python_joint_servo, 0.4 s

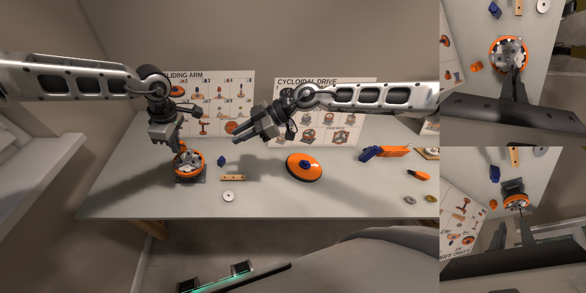R joints 94 69 -109 115 -57 35 128, 421 -150 207, 20 74 -64, -97 26 0, 28. L joints 103 18 -112 92 -77 72 -45, 445 40 177, -1 -1 -100, -91 42 0, 5. Torso joints 460. Base. Head -14 49. Camera 116 -19 530, 64 -16 -75, -25 -97 0
right.servo_j([1.633, 1.206, -1.898, 2.013, -0.991, 0.617, 2.229])
right.gripper.move(0.028)
left.servo_j([1.795, 0.306, -1.952, 1.602, -1.344, 1.251, -0.786])
left.gripper.move(0.005)
torso.move(0.460)
base.move(0.000, 0.000, 0.000)
head.move(-0.249, 0.849)

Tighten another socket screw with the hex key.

left.servo_j([1.753, 0.309, -1.897, 1.593, -1.387, 1.304, -1.662])
left.gripper.move(0.000)
